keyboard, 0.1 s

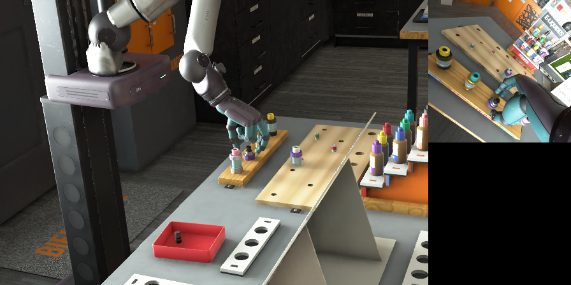R 28 682 1614, -1 100 2, 95 1 -31, 39, tips 15 20 124, 24 74 125, 7 74 125, -10 40 66, -22 39 60. Base. Camera 733, -3 38 92, 100 8 0

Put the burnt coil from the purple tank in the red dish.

> x17 thumb 0 13 0 index 0 -11 0 middle 0 -12 0
